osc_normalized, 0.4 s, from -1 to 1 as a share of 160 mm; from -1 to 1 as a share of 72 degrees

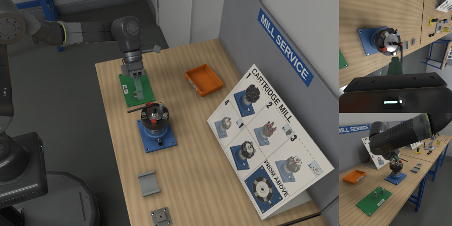R 585 -29 195, -3 -64 -77, -4 -77 64, 0. Camera 462 -712 1025, 19 56 -80, 95 -32 0

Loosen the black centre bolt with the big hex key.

[-0.076, -0.024, -0.094, 0.410, -0.020, -0.001, 1.00]
